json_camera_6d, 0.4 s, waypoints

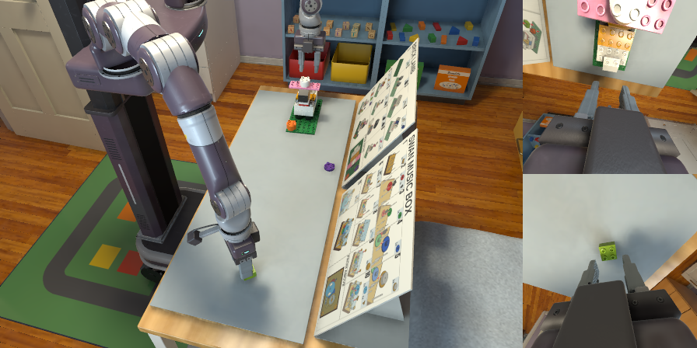R -45 206 949, 6 71 70, 40 63 -67, 46. L 161 -360 1390, 5 71 70, -97 -13 21, 39. Base. Camera 873, -6 -71 -70
{"right": {"position": [-0.045, 0.206, 0.949], "rotation": [0.916, -0.321, 0.240, 0.396, 0.627, -0.671], "gripper": 0.046}, "left": {"position": [0.161, -0.360, 1.390], "rotation": [-0.243, 0.694, -0.678, -0.969, -0.134, 0.210], "gripper": 0.039}, "base": [0.000, 0.000, 0.000]}

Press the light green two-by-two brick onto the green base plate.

{"right": {"position": [-0.047, 0.228, 0.972], "rotation": [0.924, -0.305, 0.230, 0.377, 0.629, -0.680], "gripper": 0.046}, "left": {"position": [0.161, -0.360, 1.390], "rotation": [-0.242, 0.693, -0.679, -0.969, -0.134, 0.209], "gripper": 0.039}, "base": [0.000, 0.000, 0.000]}
